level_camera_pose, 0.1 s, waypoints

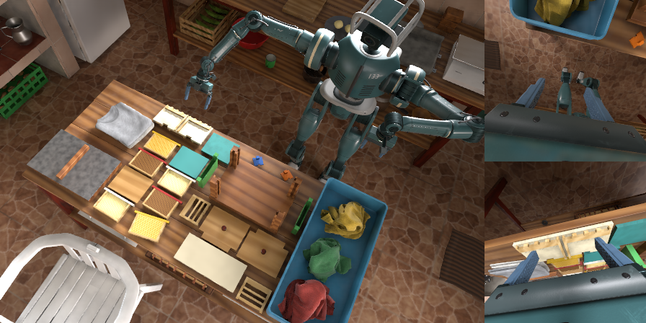R -151 1457 1143, -26 84 -48, 88 0 -48, 109. L 641 1276 777, -1 100 0, -87 -1 49, 76. Base. Camera 1548, 5 88 48, 100 -6 0
R462864536474584452588500452109 L660819444499600500413499549076 B500500500

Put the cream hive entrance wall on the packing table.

R465853536474584453588500452109 L660819444500600500413500549088 B501500500
